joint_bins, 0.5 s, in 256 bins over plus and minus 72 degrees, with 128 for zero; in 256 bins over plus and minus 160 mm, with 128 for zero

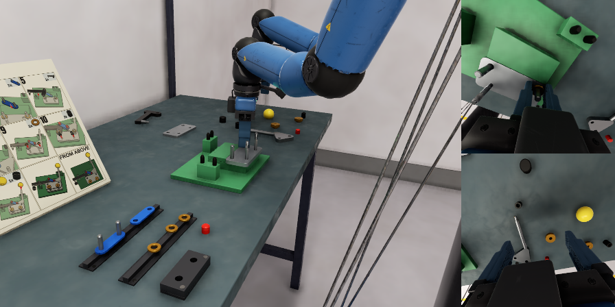R joints 23 19 88 0 -106 -23, 508 -400 121, 0 0 -100, 0 -100 0, 94. L joints -42 20 75 0 -94 62, 435 -104 58, 0 0 -100, 34 -94 0, 23. Torso joints 819. Base. Camera 99 723 379, 38 -85 -37, -91 -42 3

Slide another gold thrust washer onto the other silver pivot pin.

128 128 128 128 128 128 255 128 128 130 128 126 128 96 128 128 128 128
